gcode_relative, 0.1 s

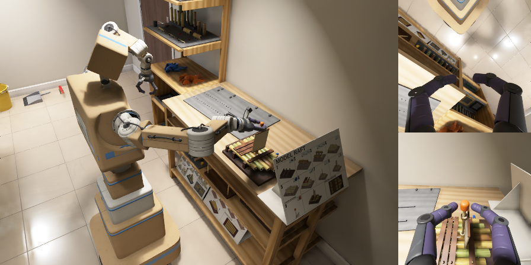R 619 -389 254, 93 0 -36, -1 -100 -1, 25, tips 0 -21 146, 0 20 146. L 315 286 192, -4 6 -100, -70 71 7, 28, tips 0 22 130, 0 -22 131. Base. Camera -210 -1130 1010, 43 67 -60, 84 -54 1

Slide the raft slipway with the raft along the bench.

T1 G91 G1 X0.0 Y0.0 Z0.0 A0.0 B0.0 C0.0 S28.2
T2 G91 G1 X0.0 Y0.0 Z0.0 A0.0 B0.0 C0.0 S28.2
